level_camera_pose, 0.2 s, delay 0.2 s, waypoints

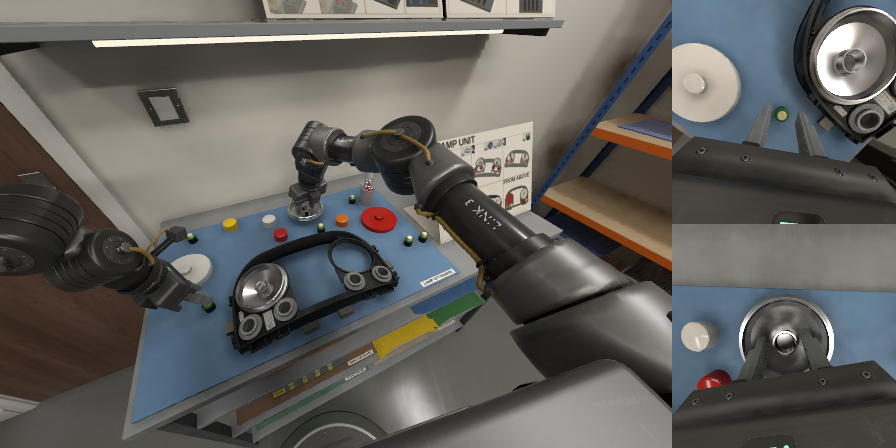R -106 483 602, -22 94 26, 77 0 64, 45. L -298 449 255, 20 94 28, 81 0 -58, 34. Base. Head -14 43. Camera 520, 0 68 73, 100 0 0
R473621401478594526577500564045 L425612314520594528581500442034 B500500500 E500500

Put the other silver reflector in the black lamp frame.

R473621401477594527577500564005 L425612314521594528581500441034 E498495
